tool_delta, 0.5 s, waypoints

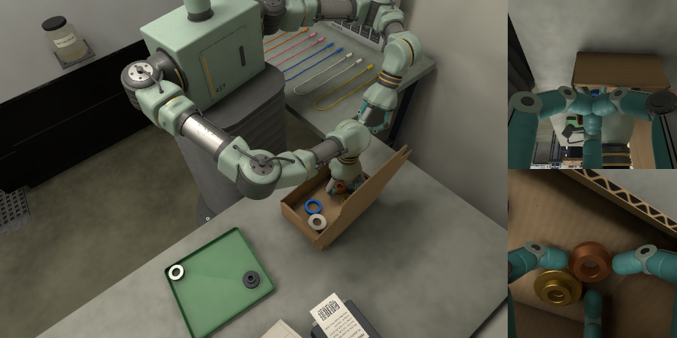R 183 849 530, 0 100 0, 78 0 62, 42, tips 0 -33 137, 25 14 131, -22 13 132. L 254 720 641, -34 88 -33, 92 23 -33, 0, tips 0 7 132, 6 -3 133, -5 -3 133. Base. Camera 869, -9 80 59, 99 12 0

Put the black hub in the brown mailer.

R499480404500500500507t500502497i504502502m493503502 L500500500500500500500t500491493i487507489m514508489 B500500500
